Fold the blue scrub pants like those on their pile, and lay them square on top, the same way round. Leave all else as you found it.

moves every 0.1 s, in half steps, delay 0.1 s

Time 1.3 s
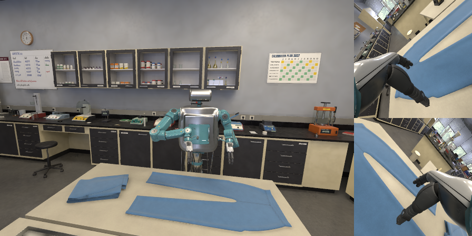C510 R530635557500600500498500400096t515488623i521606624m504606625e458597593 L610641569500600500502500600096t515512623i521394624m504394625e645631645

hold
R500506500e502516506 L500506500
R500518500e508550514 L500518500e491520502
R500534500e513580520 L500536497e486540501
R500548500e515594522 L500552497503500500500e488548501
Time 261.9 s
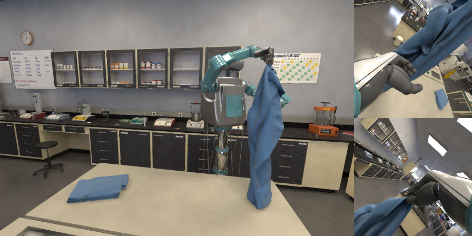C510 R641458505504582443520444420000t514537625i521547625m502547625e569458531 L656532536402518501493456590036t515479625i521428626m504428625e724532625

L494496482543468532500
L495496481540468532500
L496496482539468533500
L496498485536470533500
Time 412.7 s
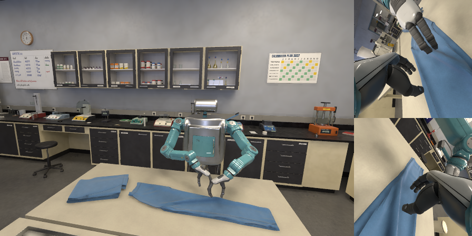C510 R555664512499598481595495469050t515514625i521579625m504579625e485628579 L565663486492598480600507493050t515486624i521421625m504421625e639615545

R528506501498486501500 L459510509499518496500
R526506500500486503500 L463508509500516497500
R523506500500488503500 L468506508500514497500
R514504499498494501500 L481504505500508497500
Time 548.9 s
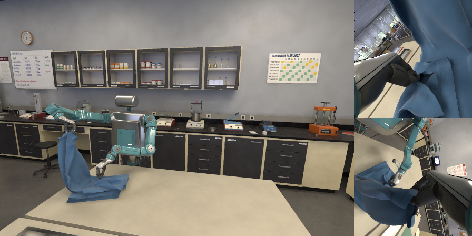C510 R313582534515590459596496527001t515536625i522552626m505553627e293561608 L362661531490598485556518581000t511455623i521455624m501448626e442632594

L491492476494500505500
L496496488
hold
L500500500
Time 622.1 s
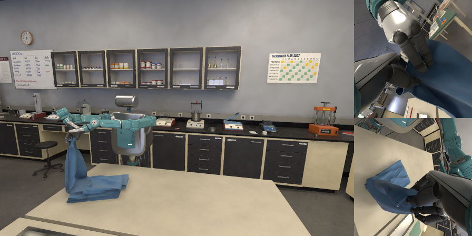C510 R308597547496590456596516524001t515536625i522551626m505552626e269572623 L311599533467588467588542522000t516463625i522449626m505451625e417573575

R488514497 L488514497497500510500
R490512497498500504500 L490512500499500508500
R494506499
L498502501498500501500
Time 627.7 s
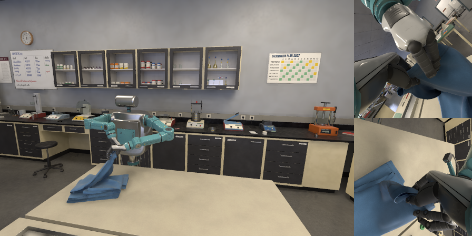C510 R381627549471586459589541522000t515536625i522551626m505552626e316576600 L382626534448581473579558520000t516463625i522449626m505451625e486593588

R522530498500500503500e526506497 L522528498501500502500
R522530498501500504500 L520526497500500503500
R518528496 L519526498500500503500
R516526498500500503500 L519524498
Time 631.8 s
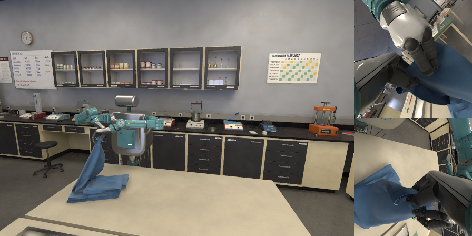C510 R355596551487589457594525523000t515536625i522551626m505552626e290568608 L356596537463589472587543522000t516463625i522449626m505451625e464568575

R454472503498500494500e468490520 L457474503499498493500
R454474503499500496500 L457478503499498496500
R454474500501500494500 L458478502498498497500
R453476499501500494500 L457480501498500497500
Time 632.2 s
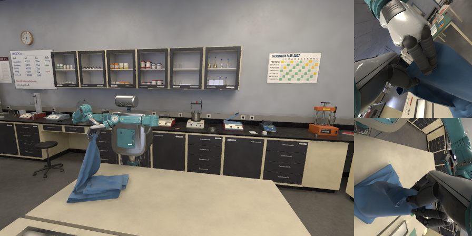C510 R346590552491589456595520523000t515536625i522551626m505552626e283566612 L347591538467590471589540522000t516463625i522449626m505451625e454562574

R453478499501500494500 L456480499498500497500
R453480499 L456482499498498497500
R456482499499498496500 L457482501498498497500
R458484498499500496500 L459486499498500497500
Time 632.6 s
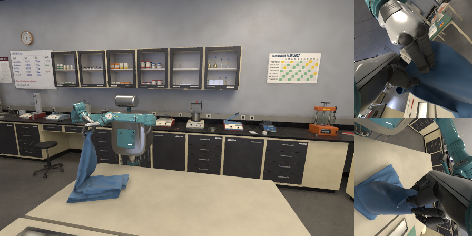C510 R336585552495590457596517523000t515536625i522551626m505552626e279566615 L338587538470591470590537522000t516463625i522449626m505451625e444560573

R459486497501500494500 L460490498499500496500
R459490497501500494500 L462492497499498496500
R462494497 L465494497
R465498497 L466498499497500500500
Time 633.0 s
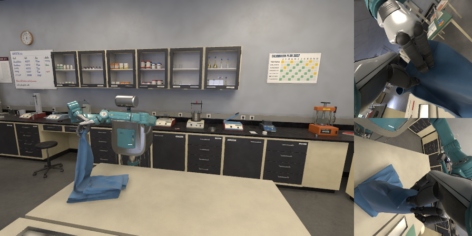C510 R327583551499590457596513524000t515536625i522551626m505552626e276567618 L329585537473591469591535523000t516463625i522449626m505451625e434558574

R469502496498500501500 L469504496497500502500
R472506497500500503500 L471508495497500505500
R472510497500500503500e490498510 L472510497498500507500e480504503
R472514497498500504500 L473512498498500507500
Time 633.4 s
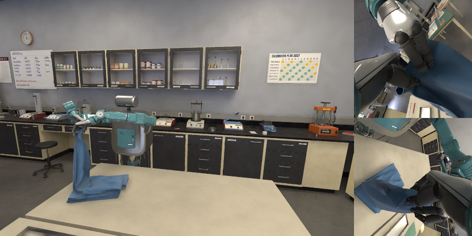C510 R320583551498590456596513524000t515536625i522551626m505552626e273567620 L322586536471590468590537522000t516463625i522449626m505451625e427559575

R472516497 L475514497498500507500
R476518496500500503500 L476520496499500506500
R478520495500500503500 L478522495499500506500
R479522496500500503500 L479522496499500506500
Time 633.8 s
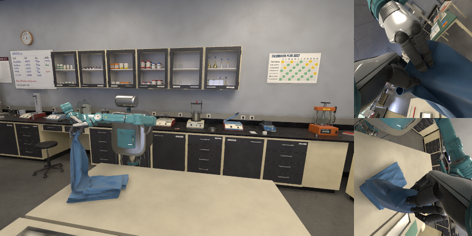C510 R315586550497589455596515523000t515536625i522551626m505552626e272568621 L317588536468589467589541522000t516463625i522449626m505451625e424561575

R479524496500500503500 L479522496498500504500
R481524495500500503500 L482524496498500504500
R482524496500500503500 L483526495498500504500
R485524497 L483524495499500506500
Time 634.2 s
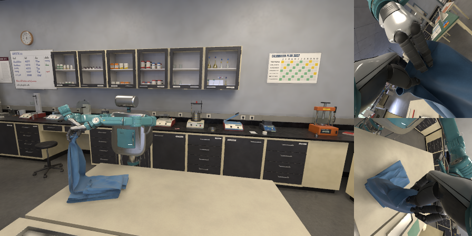C510 R310592549495589455596518523000t515536625i522551626m505552626e270571622 L312594535465587466587544521000t516463625i522449626m505451625e420566575

R485524497498500501500 L485524497498500504500
R486524496 L488522497498500504500
R488522497500500503500 L488524497498500504500
R490520497 L489520496
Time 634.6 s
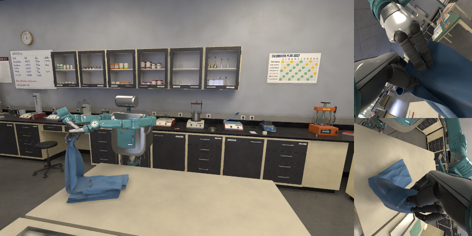C510 R307597548494589455595519523000t515536625i522551626m505552626e269574623 L309599534462586466586547521000t516463625i522449626m505451625e417570575

R494512499 L495512497
hold
hold
hold
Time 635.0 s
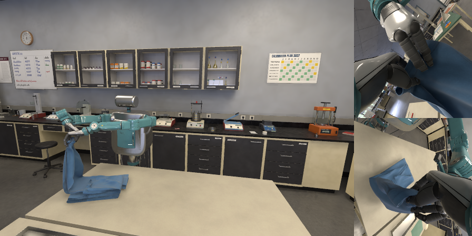C510 R305599548493589455595519523000t515536625i522551626m505552626e269575623 L308601533461585465586547521000t516463625i522449626m505451625e416571575

hold
hold
L500498500
hold
hold
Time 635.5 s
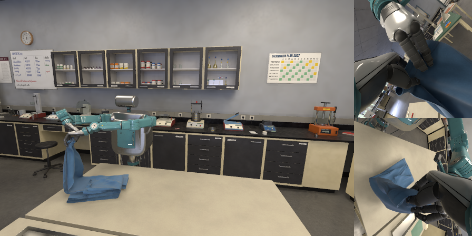C510 R306599548493589455595519523000t515536625i522551626m505552626e269575623 L308601533461585465586547521000t516463625i522449626m505451625e416571575

hold
hold
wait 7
R511500501498500501500 L511500501501500502500
R524500504500500503500 L524500504
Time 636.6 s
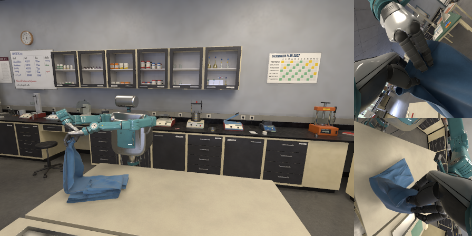C510 R306599548493589455595520523000t515536625i522551626m505552626e269575623 L308601533461585465586547521000t516463625i522449626m505451625e417571575

R532500505 L532500505500500503500e534494488
R534500504500500503500 L532500505
R533502507500500503500 L533500507501502502500
R535504508e505490493 L533502507502502503500
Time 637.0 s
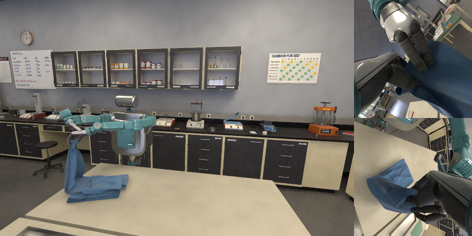C510 R311599548491589455595521523000t515536625i522551626m505552626e270575623 L313601534460585465585549521000t516463625i522449626m505451625e423571573

R536504507502500503500e506490495 L535502506
R535504506501500504500e511498489 L537504504501500502500
R534506504e510502490 L534504504501502502500
R532508502500502503500 L531504504502502503500
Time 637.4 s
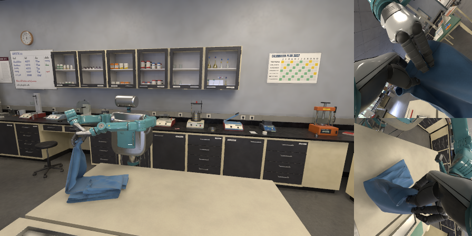C510 R319600550489589455594524523000t515536625i522551626m505552626e271574621 L320602535458584466584550521000t516463625i522449626m505451625e432572572

R530508502501502504500 L528506503
R528510503501500504500 L527508502502500503500
R525512503501500504500 L525512503
R524516501501500504500 L522512503500502503500
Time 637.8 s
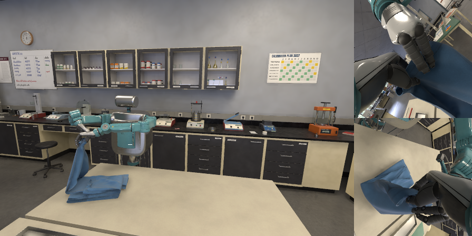C510 R326602551486588456594527523000t515536625i522551626m505552626e274574618 L327604536456584468583552521000t516463625i522449626m505451625e440575571

R524516501502500506500 L521514501501502504500
R524518501501500507500 L523516500
R524518501499500506500 L523516500502502503500
R524518501501500504500 L522516503
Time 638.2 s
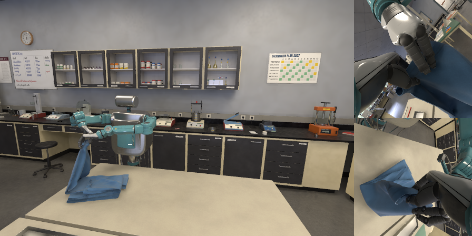C510 R331606551482588456592531523000t515536625i522551626m505552626e277574616 L332607536454583469582553520000t516463625i522449626m505451625e445578571

R522518503501500504500 L522516503500502503500
R521516501499502506500 L523514500501502504500
R523518500499502506500 L523514500
R524520501502500506500 L522516503502500503500
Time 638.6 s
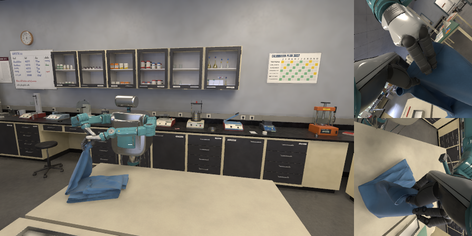C510 R335610551478587456591534522000t515536625i522551626m505552626e279575614 L336610536451582470581555520000t516463625i522449626m505451625e450581571

R525524503502500506500 L524520501501500504500
R528526503501500504500 L527524502501502504500
R530530502501500504500 L530526502
R529534505501502504500e519504488 L531530504501502502500
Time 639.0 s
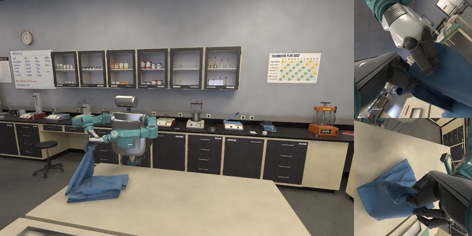C510 R341615551475587457590537522000t515536625i522551626m505552626e283577611 L342614537449581471580557520000t516463625i522449626m505451625e456586573

R529536505499502506500 L529534505
R529536505499500506500 L532536505502500503500
R529536505501500504500 L529536505501502504500
R529534505 L529534505
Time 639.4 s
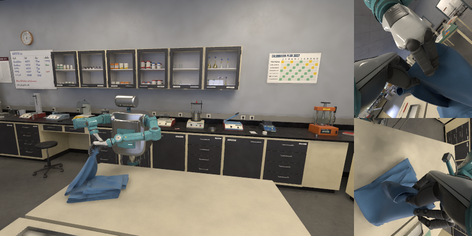C510 R347622552471586458589541522000t515536625i522551626m505552626e287579609 L348621538447580472579559520000t516463625i522449626m505451625e462591575

R527532505500500503500 L527532505
R522530505501500504500 L522528505501500502500
R512518503 L512518503
R506506501
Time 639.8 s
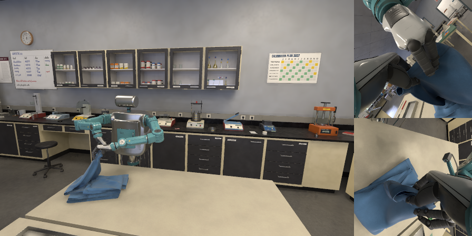C510 R351628553469585458588542522000t515536625i522551626m505552626e290581607 L353627539446580472578559519000t516463625i522449626m505451625e466594577

L500500500
hold
hold
hold
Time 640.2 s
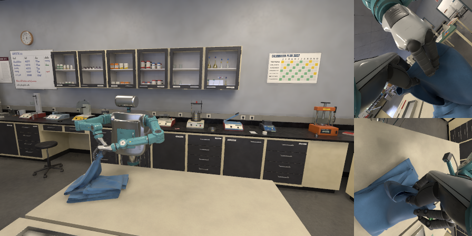C510 R352629553469585458588543522000t515536625i522551626m505552626e291581607 L353628539446580472578560519000t516463625i522449626m505451625e466595577

hold
L501500502
R507506502 L508506501
R515514503 L515514503501500502500
R522520503500500503500 L522520503
R522522503 L525520503500502503500
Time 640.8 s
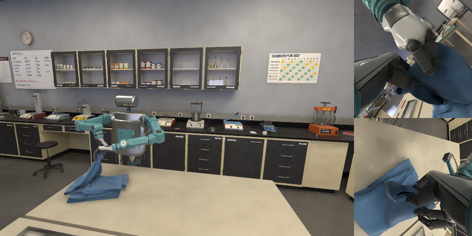C510 R354630554469585458588543522000t515536625i522551626m505552626e291582607 L355630539446579473578560519000t516463625i522449626m505451625e468596578

R527524505501502504500 L527524505
R528526503 L529526505501502502500
R531528504 L532528505
R532530505501500504500 L534530504502500503500
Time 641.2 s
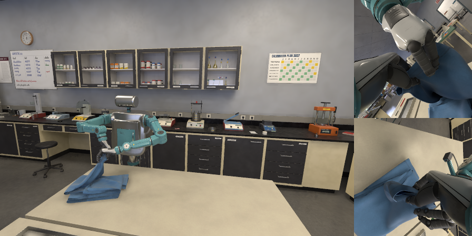C510 R359635554466585459587545521000t515536625i522551626m505552626e296584605 L360635540444579473577561519000t516463625i522449626m505451625e472597580

R533530507 L534530504
R534530504501500504500 L535530503500502503500
R534530504501502504500 L535530506500502503500
R534530504e532506492 L535530506501502502500
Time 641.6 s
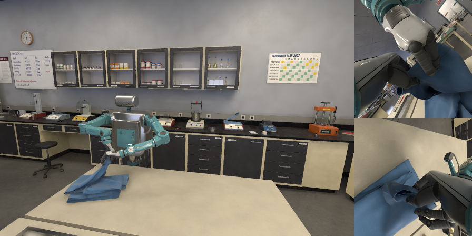C510 R366642555464584459586547521000t515536625i522551626m505552626e303587603 L367641541443578474576562519000t516463625i522449626m505451625e477599583

R534530504500500503500 L534530504501502502500
R532530502500500503500 L535530503501502502500
R531530504501500504500 L534530504
R531528504 L532526502501500502500
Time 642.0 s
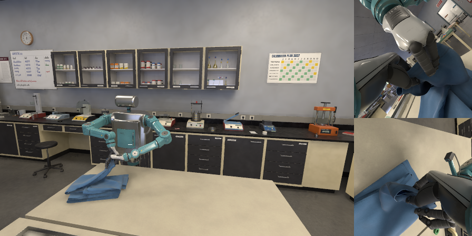C510 R373648556462583460585549521000t515536625i522551626m505552626e310589601 L374647542441577475575563518000t516463625i522449626m505451625e481599586

R529526505501502502500 L530526502
R528524503501502502500e531520501 L528524503501502502500
R524522501500500503500e528524503 L525522503
R521520501500500503500e528524503 L524520501
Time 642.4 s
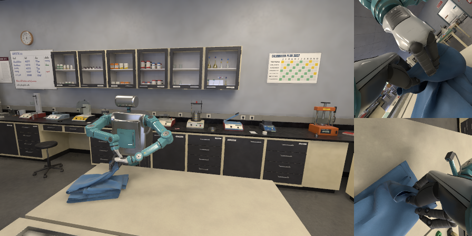C510 R380654557459583461584551520000t515536625i522551626m505552626e319593601 L381653542440576476575564518000t516463625i522449626m505451625e484600588

R520516502 L521516501503500500500
R517514502501500502500 L517514502
R508508501
L504502499
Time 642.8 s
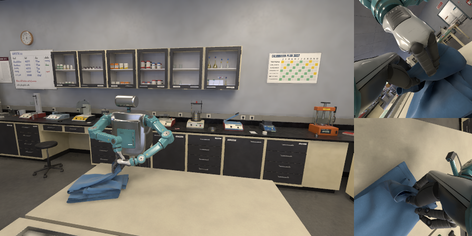C510 R384658557458582462583552521000t515536625i522551626m505552626e323596601 L385657543440577477574564519000t516463625i522449626m505451625e485600589

hold
hold
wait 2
R503504500500500503500 L504504502500500503500
R507508502498500504500 L508508501
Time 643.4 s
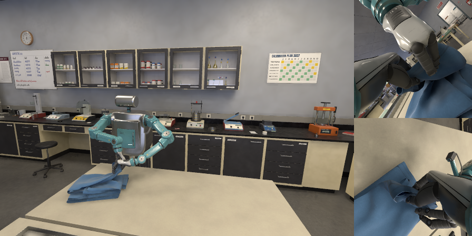C510 R384658557458582461583552521000t515536625i522551626m505552626e324596601 L385657543440576477574564519000t516463625i522449626m505451625e485600589

R511512501497500505500 L512510503498500504500
R511512501495500507500e521514504 L512510503498502504500
R514512504496498508500e525518506 L515514503499502506500
R514514504496498508500e527516505 L515516503499500506500
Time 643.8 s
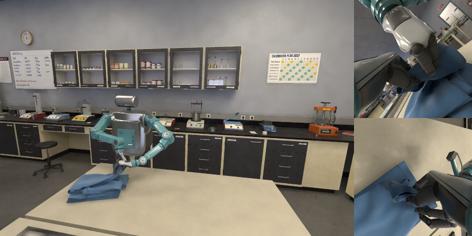C510 R386660557455579459581556520000t515536625i522551626m505552626e328598602 L388659543437574477573567517000t516463625i522449626m505451625e485602590

R515514503496498508500 L517516502499500506500
R514514502495498509500 L517516502499500506500
R517516502495498509500 L518516504498500507500
R515518503495498509500e532514508 L518516504498500507500
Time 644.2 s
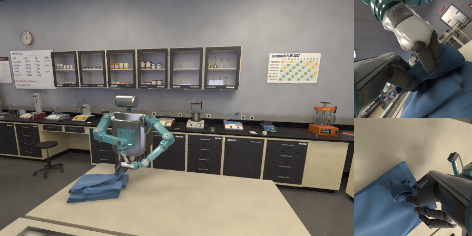C510 R389663558450575456576562519000t515536625i522551626m505552626e334599603 L391662543434571476570570517000t516463625i522449626m505451625e486605592

R515516503496498508500e531518511 L517516502499500506500
R515514503496500508500e530516512 L515516503499500506500
R514512502496500508500e529514510 L515514503498500504500
R512512503496498508500e526514510 L514514502498500504500
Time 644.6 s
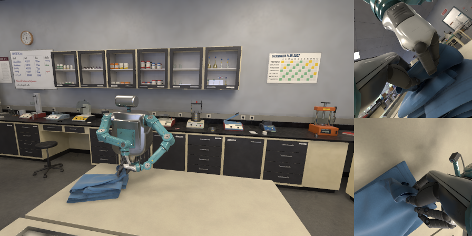C510 R392666558446571454572567518000t515536625i522551626m505552626e341603605 L394666544431568475566573516000t516463625i522449626m505451625e486607593

R511510501497498505500e521512511 L511510501
R508508501498500504500e517510509 L508508501500500503500
R504504502 L506506501500500503500
R501502502
